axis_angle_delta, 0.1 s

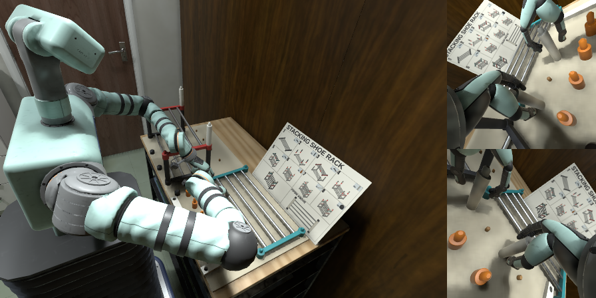R 429 -105 72, 0 0 -100, 96 26 0, 41, tips 12 13 104, 20 66 106, 6 66 105. L 428 37 76, 0 0 -100, -87 50 0, 40, tips 12 -13 104, 20 -65 105, 5 -66 105. Base. Camera 125 -619 783, 41 69 -60, 88 -47 7

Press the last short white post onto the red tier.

right position: 0.0 0.0 0.0; rotation: 0.51 -0.76 -0.41 0.1; gripper: 4.1; thumb: 0.0 0.0 0.0; index: 0.0 0.0 0.0; middle: 0.0 0.0 0.0
left position: 0.0 0.0 0.0; rotation: -0.31 -0.75 0.59 0.1; gripper: 4.0; thumb: 0.0 0.1 0.0; index: 0.0 0.1 0.0; middle: 0.0 0.1 0.0
base: 0.0 0.0 0.0
